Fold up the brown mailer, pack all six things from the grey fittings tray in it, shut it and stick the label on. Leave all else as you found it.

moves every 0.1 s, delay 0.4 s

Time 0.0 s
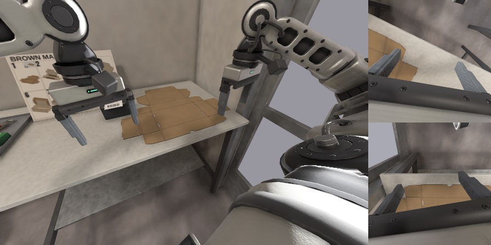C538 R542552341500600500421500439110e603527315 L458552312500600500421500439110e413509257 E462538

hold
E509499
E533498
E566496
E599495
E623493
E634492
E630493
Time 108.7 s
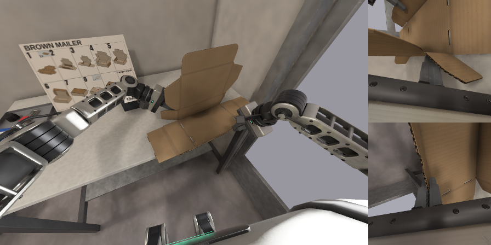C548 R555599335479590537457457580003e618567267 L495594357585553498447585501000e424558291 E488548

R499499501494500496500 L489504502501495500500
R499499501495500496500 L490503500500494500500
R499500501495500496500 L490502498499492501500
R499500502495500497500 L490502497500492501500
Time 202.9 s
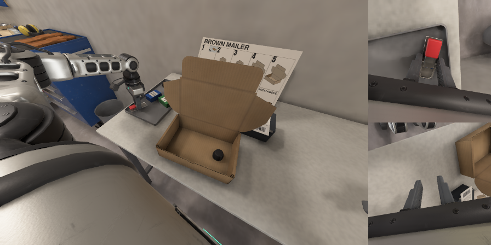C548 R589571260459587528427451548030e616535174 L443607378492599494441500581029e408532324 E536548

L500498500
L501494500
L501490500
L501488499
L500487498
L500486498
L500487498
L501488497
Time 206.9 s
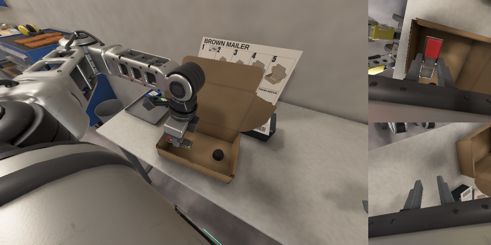C548 R589571260459587528427451548030e616534174 L499587311490599504539500592029e440531342 E536548

L502517499
L501518499
L500519499
L501518500
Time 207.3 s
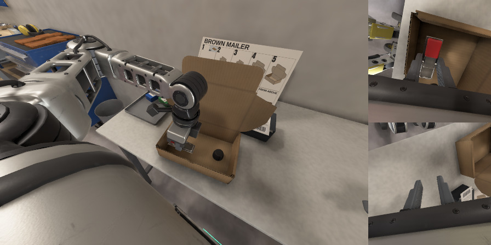C548 R589571260459587528427451548030e616534174 L500592311491599504540500592029e441534342 E536548

L501517500
L500515500
L500512500
L500509500
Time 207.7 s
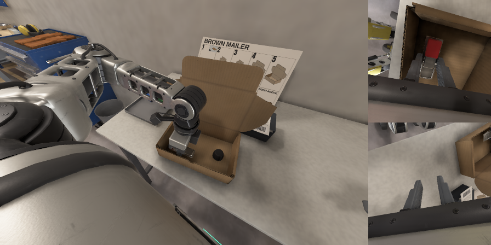C548 R589571260459587528427451548030e616534174 L501600310491599504540500592029e442538342 E536548

hold
L500501500
hold
hold
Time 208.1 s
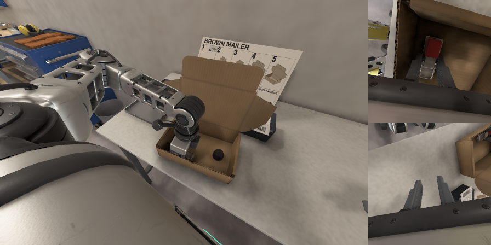C548 R589571260459587528427451548030e616534174 L501606310491599504540500592029e443541342 E536548

L500500500500500500514
L500500500500500500508
hold
hold
hold
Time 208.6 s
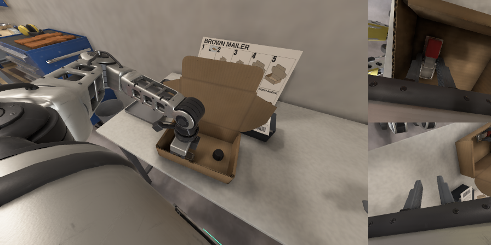C548 R589571260459587528427451548030e616534174 L501606311491599504540500592043e443541342 E536548

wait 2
L500500500500500500504
L501498501
L501495501500500500497
L501489501e501491501
L500483501
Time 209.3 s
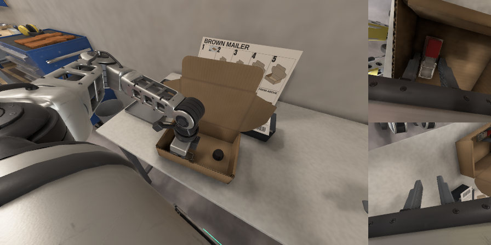C548 R589571260459587528427451548030e616534174 L501606311491599504540500592039e443541342 E536548

L500479501
L500478501
L499478502
L496480504500499500505
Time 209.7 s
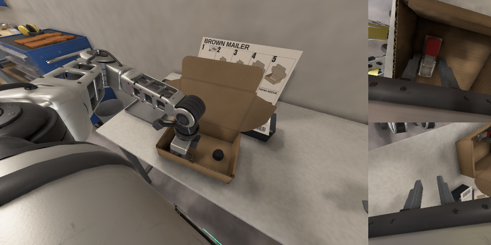C548 R589571260459587528427451548030e616534174 L501603311491599504540500592038e443538342 E536548

L490481506500497500500
L484481509500495499500
L480482512500494498500
L477486514500494498500
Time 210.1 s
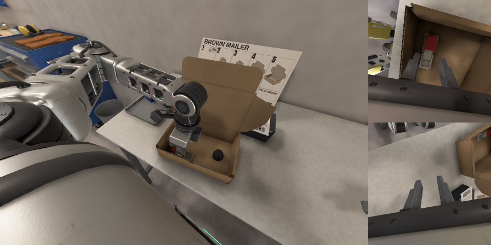C548 R589571260459587528427451548030e616534174 L501594312491600504540500592038e441534342 E536548

L474491516500492499504
L471497517501491498500
L469499521501489497503
L465499525501487497500
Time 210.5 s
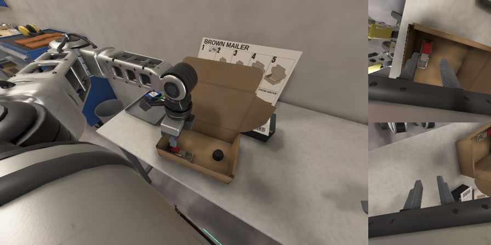C548 R589571260459587528427450548030e616534174 L494586316493600504533499594043e427531337 E536548

L462500529501484496503
L461501532501483496500
L461501535501482496503
L462500536501481495500e477501466
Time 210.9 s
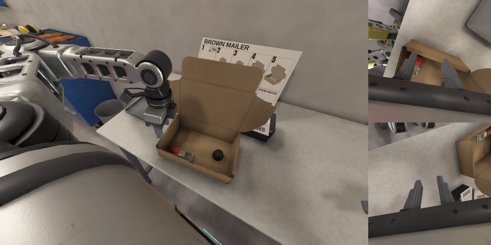C548 R589571260459587528427450548030e616534174 L481585324496600504519497598050e409530325 E536548

L464501535501482495503
L469501533501483496500
L477502531502484496500
L486502529502485496500
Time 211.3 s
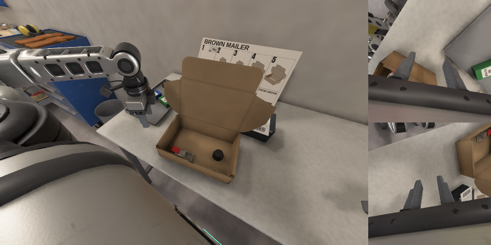C548 R589571260459587528427450548030e616535174 L464585338502600504493496600056e395529309 E536548

L492503532501485497500
L497504538501485497500
L501505543501485496504
L504507547501485496500
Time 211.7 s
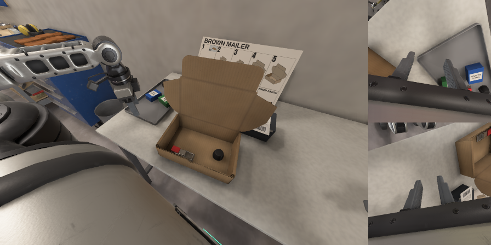C548 R589570260459587528427451548030e616534174 L453585352507599507468496595059e392529304 E536548

L507509548501485496497
L509509546502486496500
L510510542502488497500e522500526
L510510538501490498500
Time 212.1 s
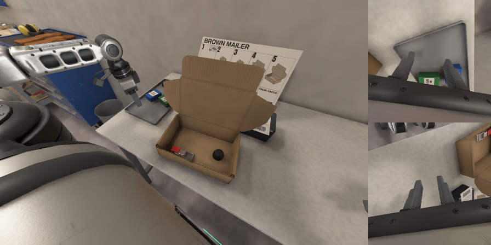C548 R589571260459587528427451548030e616534174 L452586369511599510448498585063e398529313 E536548

L508511532501493498500
L506512524501495499500
L505513516
L505516509501499500500e509501508
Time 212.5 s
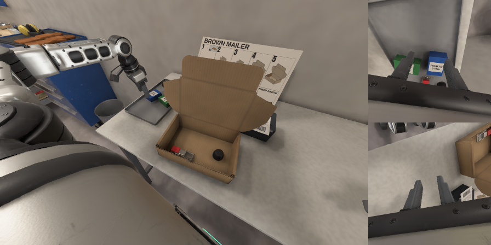C548 R589572260459587528427451548030e616534174 L456592388514598513432500574060e407531324 E536548

Re500504501 L504519505
L503520504
L503519503
L502514503
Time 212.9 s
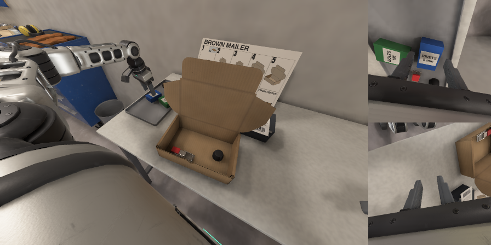C548 R589572260459587528427451548030e616534174 L458597397514598514428500569060e413533329 E536548

L501509501
hold
L500500500
L500499500500500500503
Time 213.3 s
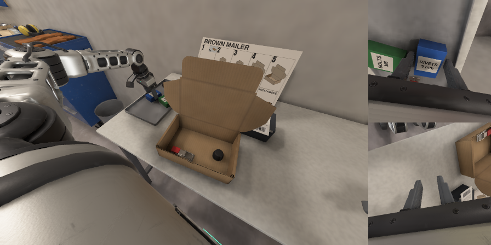C548 R589571260459587528427451548030e616535174 L460605399514598515428500569060e416535331 E536548

hold
L500500500500500500477
hold
hold
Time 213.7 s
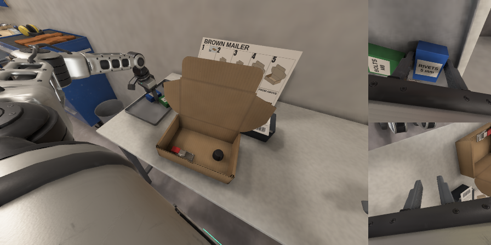C548 R589571260459587528427451548030e616535174 L460606399514598515428500569060e416535331 E536548

hold
L500500500500500500490
hold
hold
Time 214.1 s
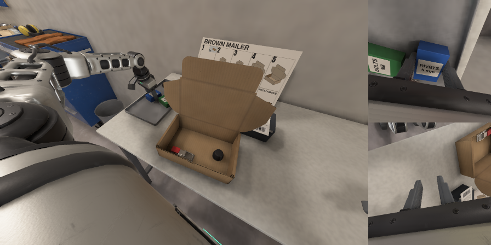C548 R589571260459587528427451548030e616535174 L460606399514598515428500569049e416535331 E536548

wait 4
L500494499
L500488499
L500483500
L500481499
L500482497
L499483494
L497485485499499500500
